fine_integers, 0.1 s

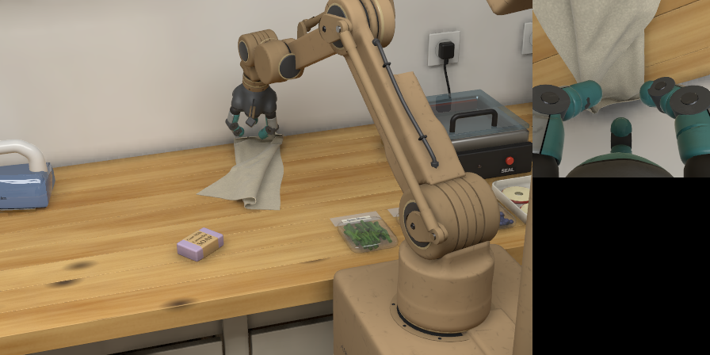R 177 -722 93, 3 -31 -95, 65 -71 26, 40, tips 0 -31 119, 26 15 119, -27 15 120. Camera 590 1119 885, -21 -87 -44, -97 25 -4
17737,-72155,9274,26487,9947,-1123,4021,0,-3057,11940,2607,1505,11941,-2671,1542,11981

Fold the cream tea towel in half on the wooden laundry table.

22205,-68310,8826,27627,9801,-677,4005,0,-3086,11982,2623,1510,11950,-2709,1533,12030
